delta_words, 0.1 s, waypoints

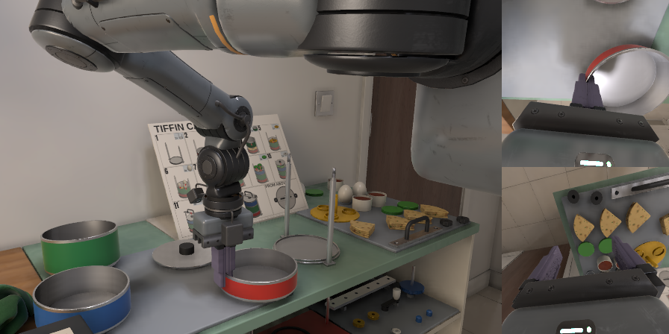R 504 262 1171, 0 100 0, -80 -1 -60, 94. L -45 372 726, 0 100 0, 88 0 48, 4. Base. Camera 414, 0 23 97, 100 -1 0

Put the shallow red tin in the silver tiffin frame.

R right 0 tipaway 0 L right 1 up 12 away 9 tipaway 0 close 4
